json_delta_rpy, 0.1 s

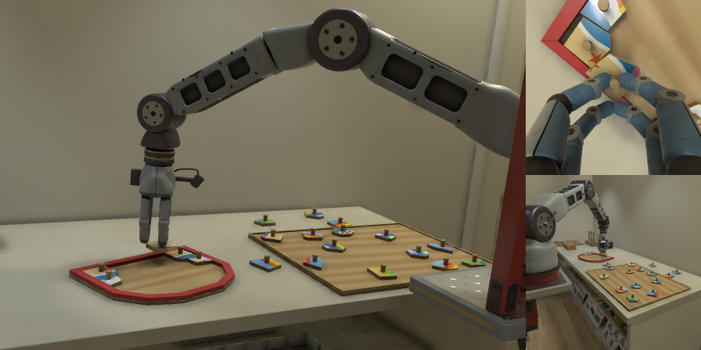R 814 492 56, 0 0 -100, -90 43 0, 6, tips 19 -9 147, 18 13 146, -18 5 145, -18 -6 146. Camera -451 1001 478, 84 -50 -20, -49 -87 9

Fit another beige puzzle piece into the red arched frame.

{"arm": {"grip": 0.00}}
